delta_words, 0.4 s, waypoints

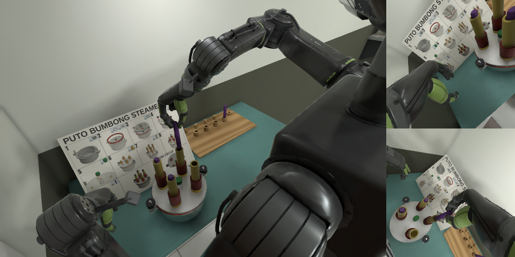R -71 337 453, 0 100 0, -93 0 37, 8, tips 14 35 124, 23 57 125, 6 59 125, -10 42 58, -22 41 53. L -246 498 260, 0 100 0, 35 0 -94, 41, tips 15 -19 124, 23 -75 125, 6 -75 125, -10 -40 66, -22 -39 60. Base. Camera 1470, -4 62 78, 100 6 0

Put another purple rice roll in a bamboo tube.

R down 2 tipaway 1 tipleft 1 close 8t501504499i500498500m501499499r500500500l500500500 L right 0 tipaway 0 open 1t500500500i500501500m500500500r500500499l500501500 B500501500
